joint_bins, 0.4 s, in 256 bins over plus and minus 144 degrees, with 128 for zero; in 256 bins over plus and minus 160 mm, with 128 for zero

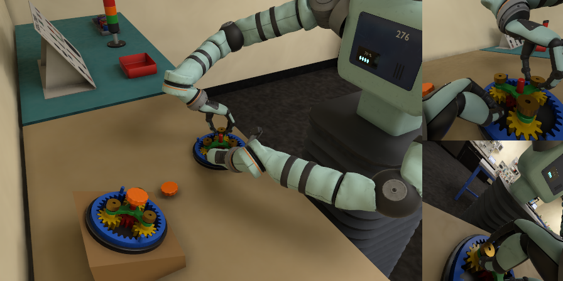R joints 50 51 -53 82 156 -129 -67, 380 -235 53, -13 6 -99, -87 46 14, 23, tips 13 21 104, 18 58 106, 4 56 105. L joints 49 13 -61 73 77 -38 41, 425 -158 14, -38 -58 -72, -83 56 -2, 0, tips 17 -33 104, 15 -41 103, 5 -37 56. Torso joints 331. Base. Camera 765 490 620, -35 -72 -60, -90 44 0

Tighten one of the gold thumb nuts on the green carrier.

114 135 141 139 114 157 138 27 129 138 126 128 124 127 128 126 127 128 128 128 128 128 128 128 0 128 131 129 127 125 129 128 129 127 128 128 128 128
